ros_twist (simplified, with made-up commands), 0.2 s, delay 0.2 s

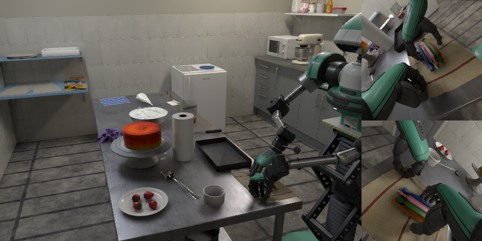R 473 -4 859, -1 0 -100, 100 2 -1, 67, tips 15 6 125, 21 88 125, 4 88 125, -12 89 122, -28 90 109. L 546 98 855, 0 0 -100, 1 100 0, 13, tips 15 -33 124, 21 -61 125, 3 -61 125, -13 -61 122, -27 -63 110. Base. Camera 1228 1047 1594, -31 -89 -34, -94 33 -1

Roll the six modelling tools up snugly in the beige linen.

right_twist: {linear: {x: -0.010, y: 0.001, z: 0.001}, angular: {x: 0.00, y: 0.00, z: 0.02}}
right_gripper: {position: 0.067}
right_thumb: {thumb_x: 0.000, thumb_y: 0.000, thumb_z: 0.000}
right_index: {index_x: 0.000, index_y: 0.000, index_z: 0.000}
right_middle: {middle_x: 0.000, middle_y: 0.000, middle_z: 0.000}
right_ring: {ring_x: 0.000, ring_y: 0.000, ring_z: 0.000}
right_little: {little_x: 0.000, little_y: 0.000, little_z: 0.000}
left_twist: {linear: {x: 0.000, y: 0.000, z: 0.000}, angular: {x: 0.00, y: 0.00, z: 0.00}}
left_gripper: {position: 0.015}
left_thumb: {thumb_x: 0.000, thumb_y: 0.000, thumb_z: 0.000}
left_index: {index_x: 0.000, index_y: 0.000, index_z: 0.000}
left_middle: {middle_x: 0.003, middle_y: 0.005, middle_z: 0.002}
left_ring: {ring_x: 0.000, ring_y: 0.000, ring_z: 0.000}
left_little: {little_x: 0.000, little_y: 0.000, little_z: 0.000}
cmd_vel: {linear: {x: 0.000, y: 0.000}, angular: {z: 0.00}}
